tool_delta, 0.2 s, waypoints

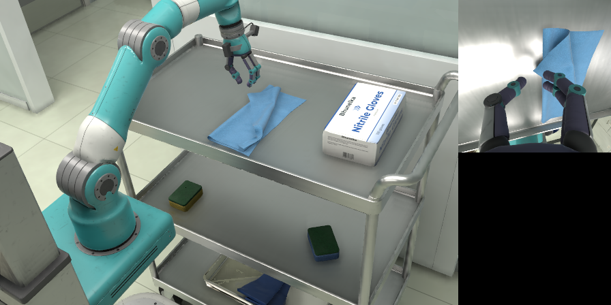R -27 700 1161, 15 98 -9, 79 -17 -58, 24, tips 0 -20 122, 10 19 123, -10 19 123. Camera 1604, -6 63 78, 100 10 0

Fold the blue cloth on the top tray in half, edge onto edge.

R500502518471501493499t500501500i500500500m500500500
